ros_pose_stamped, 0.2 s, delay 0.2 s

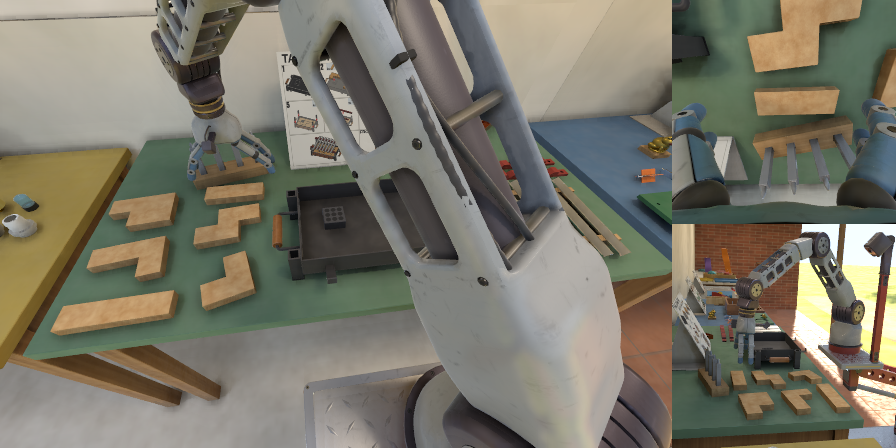R 852 352 101, 7 0 -100, 0 100 0, 126, tips 18 -90 137, 18 89 137, -18 89 137, -18 -89 137. Base. Camera 308 180 503, 65 -9 -76, -14 -99 0
pose: {position: {x: 0.8523, y: 0.3517, z: 0.1010}, orientation: {x: -0.001, y: 0.999, z: -0.002, w: 0.034}}
gripper: {position: 0.1261}
thumb: {thumb_x: 0.0184, thumb_y: -0.0901, thumb_z: 0.1369}
index: {index_x: 0.0184, index_y: 0.0895, index_z: 0.1370}
middle: {middle_x: -0.0184, middle_y: 0.0895, middle_z: 0.1370}
ring: {ring_x: -0.0184, ring_y: -0.0895, ring_z: 0.1370}
base: {forward: 0.0000, left: 0.0000, turn_left: 0.000}

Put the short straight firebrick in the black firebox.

pose: {position: {x: 0.8623, y: 0.3757, z: 0.0660}, orientation: {x: -0.001, y: 0.999, z: 0.000, w: 0.036}}
index: {index_x: 0.0184, index_y: 0.0896, index_z: 0.1369}
middle: {middle_x: -0.0184, middle_y: 0.0896, middle_z: 0.1369}
ring: {ring_x: -0.0184, ring_y: -0.0896, ring_z: 0.1369}
